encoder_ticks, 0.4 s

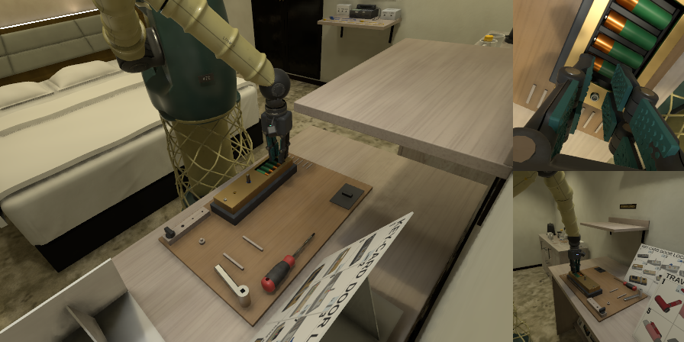R joints 128 4 43 112 -57 -43 131, 608 88 85, 0 0 -100, -82 -57 0, 20. Torso joints 605. Base. Camera 1304 -265 620, -74 29 -61, 42 90 -9
3508,2098,2538,3322,1400,1562,3538,20,605,0,0,2048

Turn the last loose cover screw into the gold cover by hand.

3440,2147,2615,3305,1308,1475,3092,16,606,0,0,2048
